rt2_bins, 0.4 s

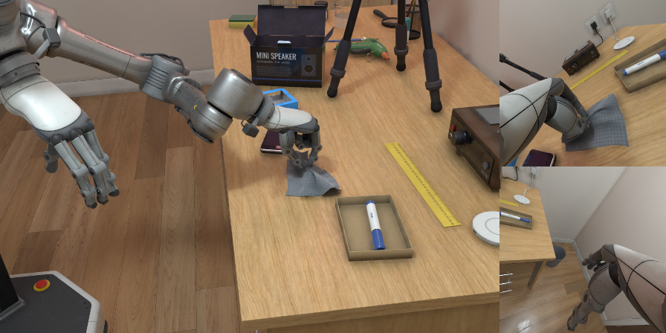R 595 53 247, 0 0 -100, 100 0 0, 104, tips 9 -10 133, 25 112 135, 7 113 135, -11 113 131. L 655 528 41, 12 15 -98, -58 -79 -19, 0, tips 18 -44 132, 18 -58 133, 7 -48 68, -11 -47 60. Camera 1196 -265 656, -56 63 -54, 77 63 -6

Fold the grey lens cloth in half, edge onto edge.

0 128 128 128 128 128 128 0 128 128 128 128 128 128 128 128 128 128 128 128 122 121 115 103 146 127 255 128 128 128 128 128 128 128 128 128 128 128 128
